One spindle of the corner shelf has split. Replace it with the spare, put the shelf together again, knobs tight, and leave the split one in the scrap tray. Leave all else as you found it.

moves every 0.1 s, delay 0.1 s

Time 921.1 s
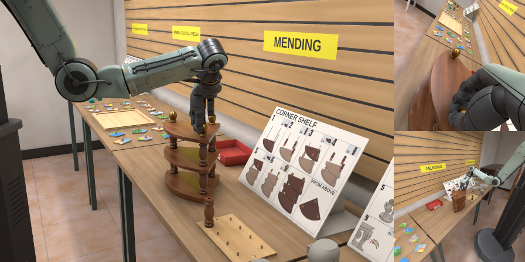C517 R501585531501600500485500599004t523544647i530556644m506576650r487551567e426540484

R500501503500482501500
R500501502499481501500t495543476
R500501503499481501500
R500502504499482501500
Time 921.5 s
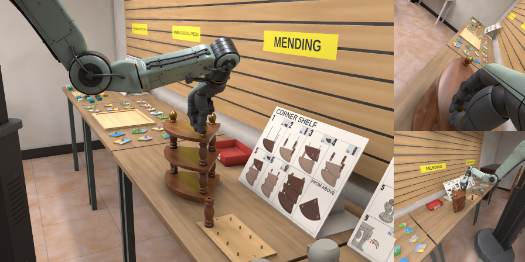C517 R501584531500600501459500591004t523543647i530556644m506576650r487551567e434536487

R500502504499484501500
R499502504500488501500
R499501504500493501500
R498500504t494543477
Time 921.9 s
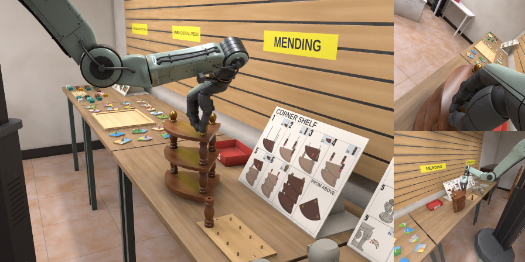C517 R502584531500600501441499581004t523543647i530556644m506576650r487551567e440532489

R498500504
hold
hold
R498502503t498538482i497492496m500471485
R498503503t496519493i498497499m501486495
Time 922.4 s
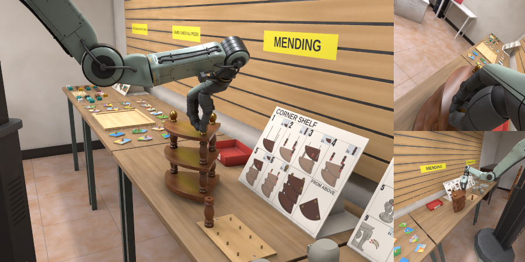C517 R502584531500600501440500580004t523543647i530556644m506576650r487551567e441532490

R499503504t499500500i500501500m500500501
R500503505t499500500m500501500
R502502505m499501500
R503502505t498502499i501501500m500502500
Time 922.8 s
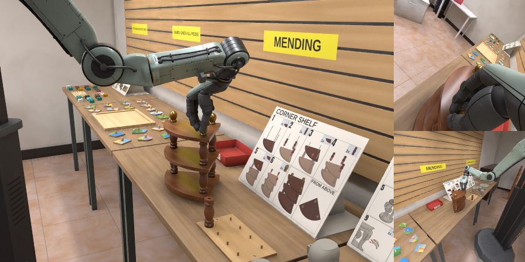C517 R502584532500600500440500580008t525539648i530556644m507576651r487551567e441532490

R504502505t498501499i501502500m500503500
R504502504t496496499i502509502m500506500r500499502
R503501503t494491500i501521504m501508500r500498506
R502500503t492487500i502528504m501510499r500498509
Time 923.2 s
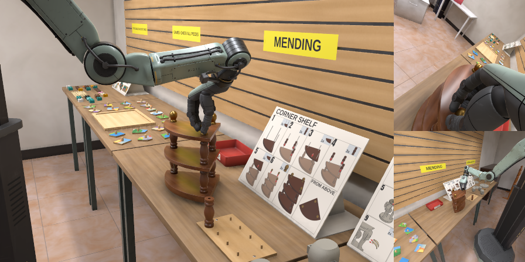C517 R503585532500600500440499580017t526536648i532563646m506581651r487551568e442531490

Rt491486500i499525503m501510499r500498508
Rt493486499m501511500r500499506
Rt498490500i498508501m501509500r500500504
Rt502497500
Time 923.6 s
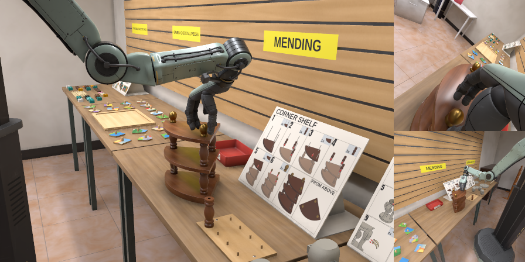C517 R503585533500600500440499580056t516518648i532591649m508594650r487548578e443531491

Rt503502501m500501500
Rm500498500
Rm500497500
hold
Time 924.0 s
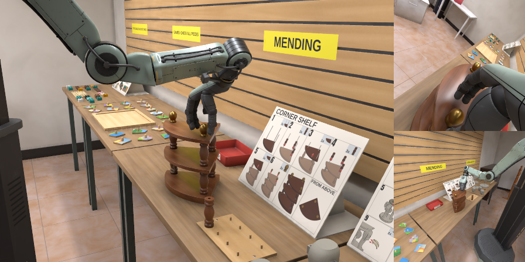C517 R503585533499600500440499580058t519518649i531594650m508596650r487549579e443531491

hold
R501499498t501503500i500497500m500497500
R502499497t501505500i500495500m500495500
R503499497i500495500m500495500
R502499497500501500500t500505500i500498500m500498500
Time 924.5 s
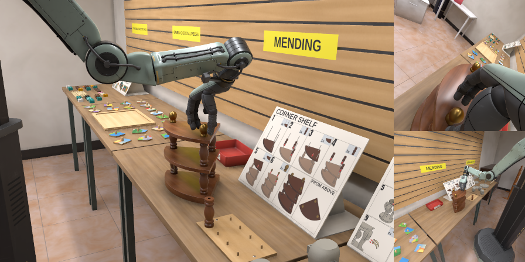C517 R504584532499600500440499580050t520521649i531590650m508591650r487549579e443530490

R501499498500507500500t501518497i499492499m500492498r500500498
R500500499500516500500t500501500i500499500m500499500r500500501
R499500500500526500500i500501500
R499500500500532500500r500500501
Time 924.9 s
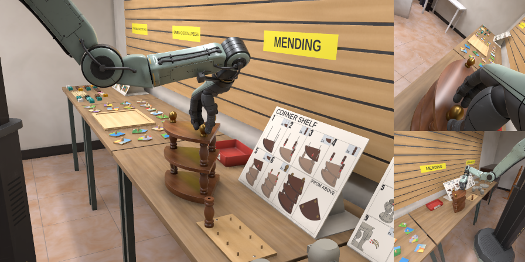C517 R504584532499600500455500589037t520530648i530585650m508586649r487549579e441532489

R499500500500535499500
R499500500500536499500
R499500501500536500500
R500501501500536500500
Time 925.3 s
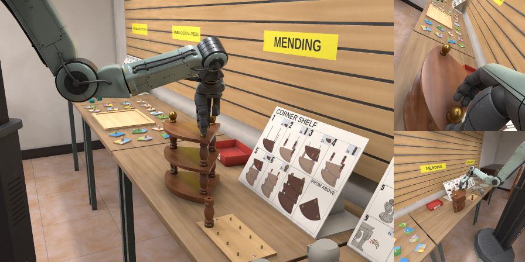C517 R504584532499600500508500600045t520524649i531588650m508588650r487549580e426540484

R500501500500535499500
R500500500500535499500
R500500501500534499500
R500500500500533499500
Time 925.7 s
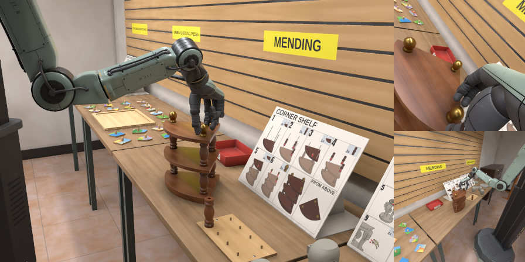C517 R504584532499600500559500581045t520524649i531588650m508588650r487549580e412546483

R499500500499532499500
R499501501499530499500
R500501501500530499500
R500501500500530500500
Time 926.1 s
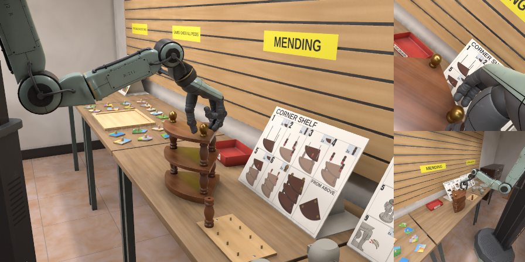C517 R504584532500600501590500544045t520524649i531588650m508588650r487549580e403548483

R500500500499529500500
R500500500499530500500
R500500501499531500500
R500500501499532500500
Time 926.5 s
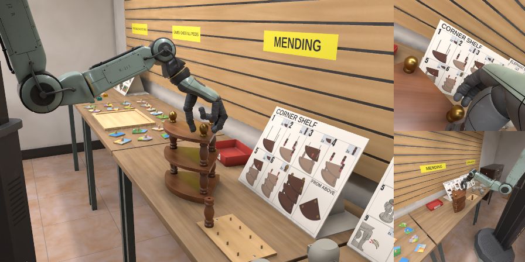C517 R504584532500600501600500498045t520524649i531588650m508588650r487549580e401548485

R500500500499534500500
R500500500499535500500
R500500501499536501500
R500500501499536501500
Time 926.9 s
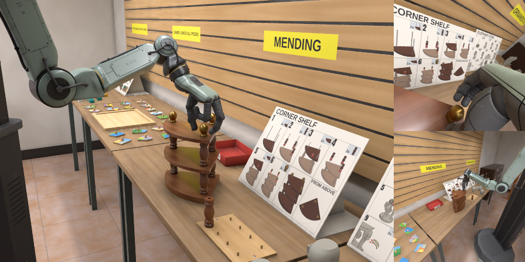C517 R504584532501600501585500448045t520524649i531588650m508588650r487549580e407546492

R500500501499535501500
R500500500499530501500
R500499500499523501500
R500499500500513501500
